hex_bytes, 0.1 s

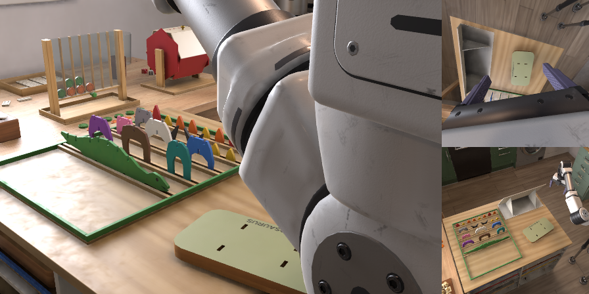R 242 94 668, 0 100 0, -26 0 -97, 110. Base. Camera 487, 0 37 93, 100 0 0

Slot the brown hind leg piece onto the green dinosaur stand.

8008008008008008000008178C57D5
